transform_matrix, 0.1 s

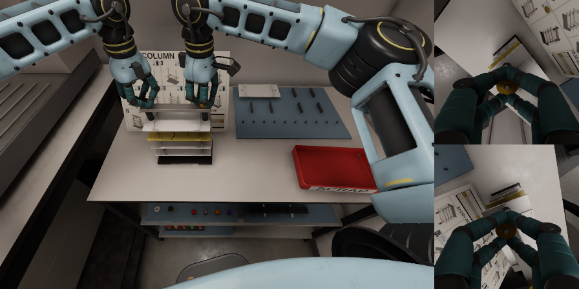R 510 -75 252, 0 0 -100, -81 59 0, 0, tips 19 -6 129, 19 5 130, -19 5 130, -19 -6 130. L 550 84 251, 0 0 -100, 56 -83 0, 0, tips 19 3 129, 19 -3 129, -19 -2 129, -19 4 129. Base. Camera 126 -18 573, 58 -14 -80, -24 -97 0
right matrix: -0.586 -0.810 0.000 0.510 -0.810 0.586 -0.002 -0.075 0.002 -0.002 -1.000 0.252; gripper: 0.000; thumb: 0.019 -0.006 0.129; index: 0.019 0.005 0.130; middle: -0.019 0.005 0.130; ring: -0.019 -0.006 0.130
left matrix: 0.826 0.564 0.000 0.550 0.564 -0.826 0.000 0.084 0.000 0.000 -1.000 0.251; gripper: 0.000; thumb: 0.019 0.003 0.129; index: 0.019 -0.003 0.129; middle: -0.019 -0.002 0.129; ring: -0.019 0.004 0.129
base: 0.000 0.000 0.000

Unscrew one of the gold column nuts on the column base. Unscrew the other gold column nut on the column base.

right matrix: -0.024 -1.000 0.000 0.510 -1.000 0.024 -0.002 -0.075 0.002 0.000 -1.000 0.252; thumb: 0.019 0.003 0.125; index: 0.019 -0.012 0.120; middle: -0.019 -0.012 0.121; ring: -0.019 0.011 0.121
left matrix: 0.328 0.945 -0.001 0.550 0.945 -0.328 0.000 0.084 0.000 -0.001 -1.000 0.252; thumb: 0.018 -0.005 0.124; index: 0.019 0.011 0.121; middle: -0.019 0.010 0.122; ring: -0.019 -0.009 0.122
